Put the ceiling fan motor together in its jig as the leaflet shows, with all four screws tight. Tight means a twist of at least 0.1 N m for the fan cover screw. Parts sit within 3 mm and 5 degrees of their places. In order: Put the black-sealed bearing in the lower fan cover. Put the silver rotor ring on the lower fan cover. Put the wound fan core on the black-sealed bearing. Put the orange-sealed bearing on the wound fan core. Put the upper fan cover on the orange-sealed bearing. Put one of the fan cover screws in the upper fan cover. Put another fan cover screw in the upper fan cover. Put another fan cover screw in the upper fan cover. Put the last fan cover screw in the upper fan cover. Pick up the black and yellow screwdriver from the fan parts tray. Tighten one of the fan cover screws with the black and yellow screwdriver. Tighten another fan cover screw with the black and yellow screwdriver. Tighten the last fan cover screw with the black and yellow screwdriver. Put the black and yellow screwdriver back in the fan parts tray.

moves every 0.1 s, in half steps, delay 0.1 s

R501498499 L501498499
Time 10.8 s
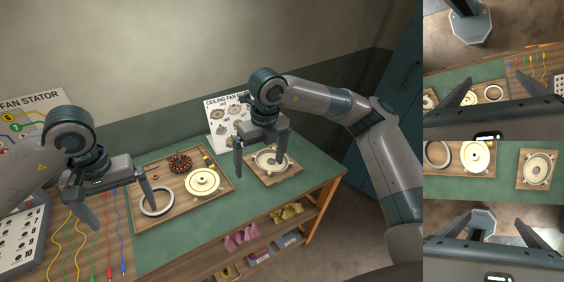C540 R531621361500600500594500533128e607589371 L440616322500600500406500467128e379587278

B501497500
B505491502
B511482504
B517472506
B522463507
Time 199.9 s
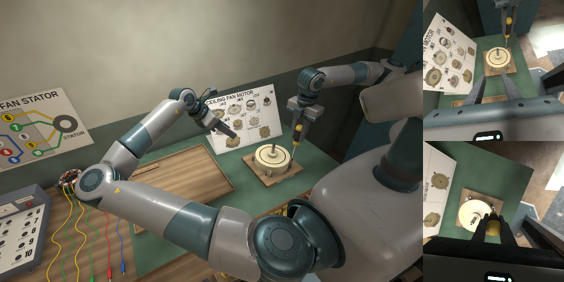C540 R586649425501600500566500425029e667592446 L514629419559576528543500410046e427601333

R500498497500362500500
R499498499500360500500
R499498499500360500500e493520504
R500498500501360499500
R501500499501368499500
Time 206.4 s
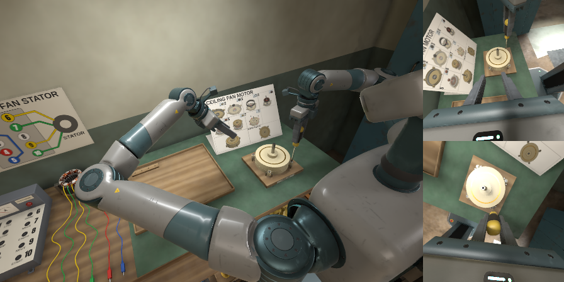C540 R585650425500600500579500561029e665601447 L514629419559576528543500410046e427601333

R501504499500630500500
R501504499501634501500
R501504499501634501500e500486497
R501504499503634500500
R501504499501634499500
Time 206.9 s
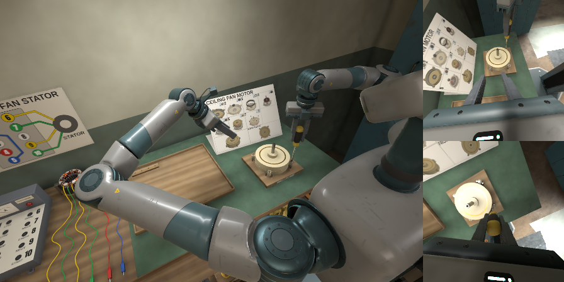C540 R585650425501600500596499472029e666597447 L514629419559576528543500410046e427601333

R501504499500636500500e503484497
R501504499500636500500
R503504497501634501500
R503504497503634500500
R503504497501634499500e503484497
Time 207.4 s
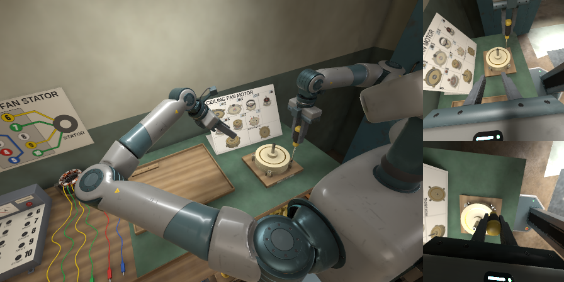C540 R585650425501600500529499404029e666593446 L514629419559576528543500410046e427601333

R501504499500636500500
R501504499500634500500
R501504499500634500500
R501504499500634500500e503488497
R501504499500636500500
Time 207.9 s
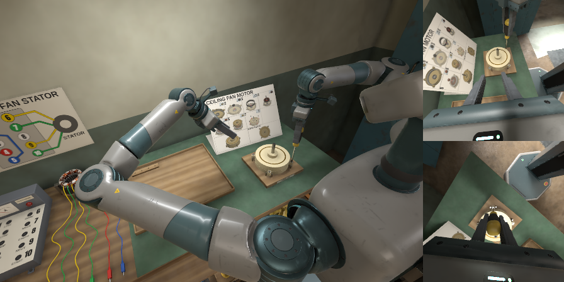C540 R585650425500600499436499423029e667590445 L514629419559576528543500410046e427601333

R501504499500636500500
R503504497500634500500e502486496
R501504499500634500500
R500504497500634500500e502480496
R501504499500636500500
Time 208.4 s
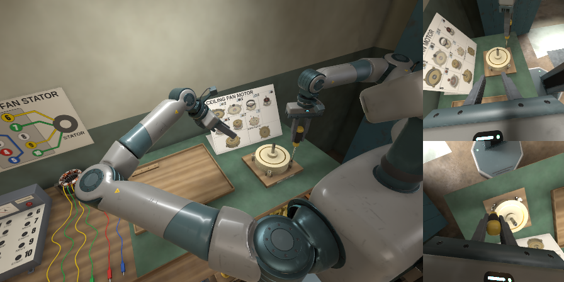C540 R585650425499600500401499512029e668586444 L514629419559576528543500410046e427601333

R500504497500628500500
R501504499500590500500
R501504499500548500500
hold
hold
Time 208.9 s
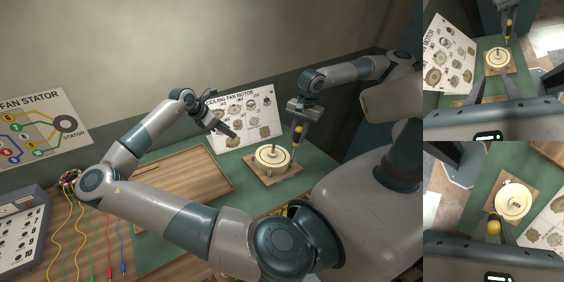C540 R585650425499600500431500572029e668583443 L514629419559576528543500410046e427601333

hold
R501498499500492500500
R501492499500476500500
R501492499500438500500e499502501
R502492496500400500500e497508503
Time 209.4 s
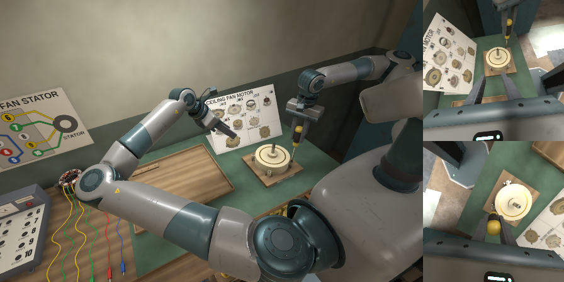C540 R585650425499600500426500567029e668583443 L514629419559576528543500410046e427601333

R502496496500374500500e500518506
R502498496500364500500
R501498499500362500500e497522506
R501498499500360500500
R501498499500360500500
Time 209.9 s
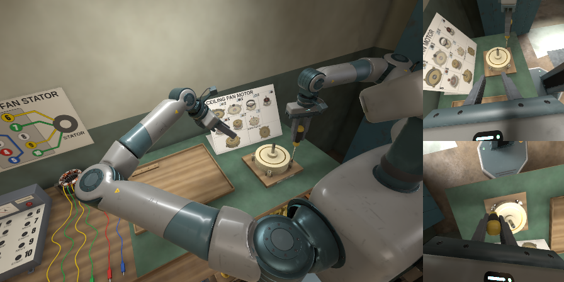C540 R585649425500600499402500479029e668586444 L514629419559576528543500410046e427601333

R501498499500360500500e494520505
R501498499500362500500
R501498499500362500500
R500498497500362500500e494520505
R501498499500360500500
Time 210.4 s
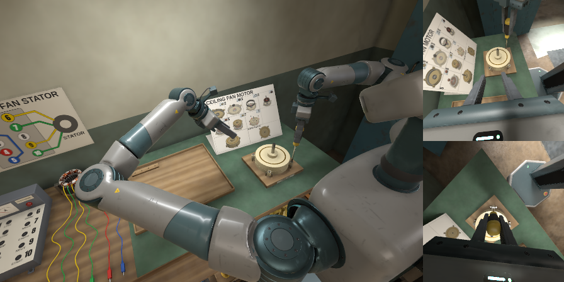C540 R586649425501600499469500405029e667591445 L514629419559576528543500410046e427601333

R500498500500360500500
R501500499500360500500e493520504
R501498499500362500500
R500498497500362500500
R500498497500362500500e491516503
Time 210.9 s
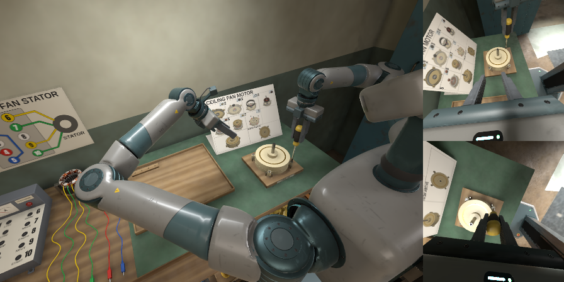C540 R586649425500600500566500425029e666595446 L514629419559576528543500410046e427601333

R500498497501360499500
R499498499501360499500
R499498499500360500500
R501498499499362499500e497516503
R501500499499368499500
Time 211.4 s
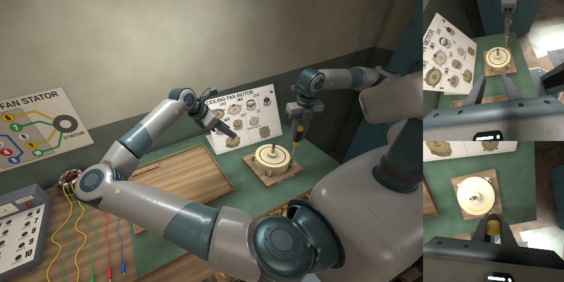C540 R585649425500600501598500520029e665599447 L514629419559576528543500410046e427601333

R501504499500398500500
R500510497500442500500
R501510499503514500500
R501506499501576501500
R501504499501618501500e504492499
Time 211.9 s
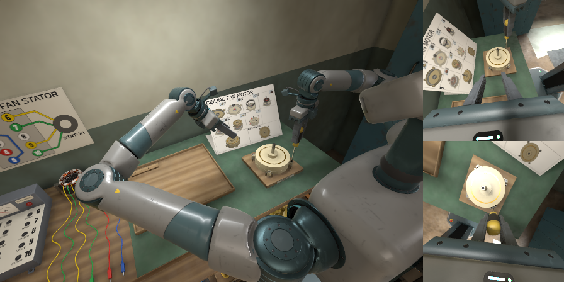C540 R585650425500600501579499562029e665601447 L514629419559576528543500410046e427601333

R501504499500634500500
R501504499500638500500e501486499
R501504499500638500500
R501504499501638501500e506486497
R501504499500630500500
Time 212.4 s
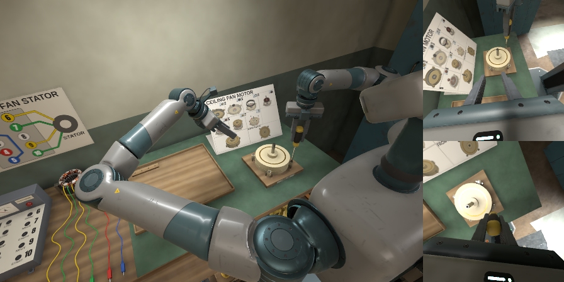C540 R585650425501600500595499469029e665598447 L514629419559576528543500410046e427601333

R501504499500592500500
R501504499501548499500
hold
hold
hold
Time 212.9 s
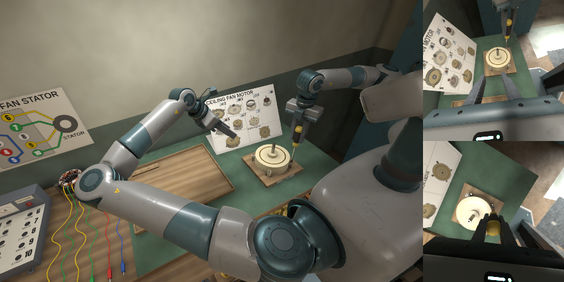C540 R585650425501600500569499428029e665596447 L514629419559576528543500410046e427601333

R503504500501546501500
R503504500501588501500e506492497
R501504499501622501500
R501504499500630500500e504482496
R501506499501632499500
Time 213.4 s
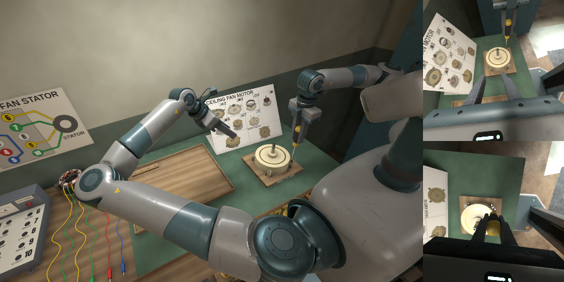C540 R585650425500600499527499404029e666595446 L514629419559576528543500410046e427601333

R501506499500632500500
R501506499503630500500
R501506499503630500500e504488499
R501506499501632499500
R501506499500632500500
